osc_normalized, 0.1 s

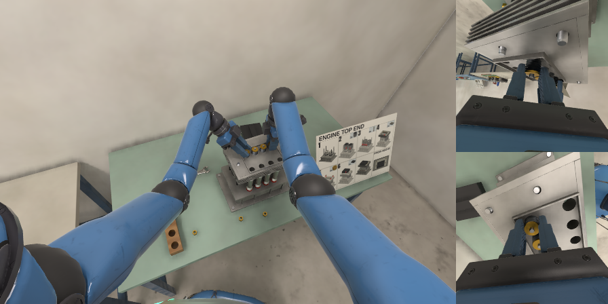R 689 -66 260, 1 0 -100, -94 -34 0, 26. L 634 31 265, -10 -70 -70, 99 -13 -1, 25. Base. Camera 116 11 924, 60 10 -79, 17 -99 0

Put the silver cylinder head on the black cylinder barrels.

[0.000, -0.003, -0.012, 0.006, 0.008, 0.007, 1.00, 0.003, 0.000, -0.011, 0.004, 0.010, 0.001, 1.00, 0.000, 0.000, 0.000]
